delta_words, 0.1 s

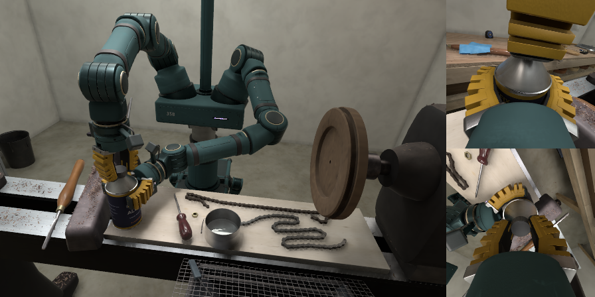R -212 344 476, 0 100 0, -54 0 -84, 27. L -219 409 466, -52 0 -85, -85 0 52, 64. Camera 517, 3 50 86, 100 -6 0

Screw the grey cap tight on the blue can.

R down 5 cw 1 close 23 L right 1 down 2 ccw 1 open 14
